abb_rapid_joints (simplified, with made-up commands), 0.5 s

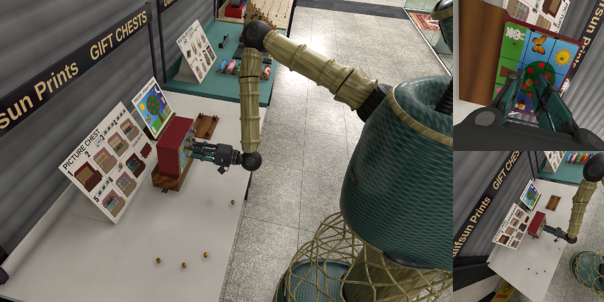R joints 109 36 21 128 -13 102 55, 707 -295 154, 97 -23 -1, 1 0 100, 26. Torso joints 702. Base. Camera 621 648 987, -3 -75 -66, -100 0 5
MoveAbsJ [108.8,35.8,21.0,128.1,-12.6,101.7,55.4], v10, fine, tool0;
g_MoveTo 26.3;
Set_torso [701.6];
Set_base [0.0,0.0,0.0];

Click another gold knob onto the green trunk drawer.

MoveAbsJ [113.0,37.5,24.3,136.0,1.7,90.3,51.6], v150, fine, tool0;
g_MoveTo 31.4;
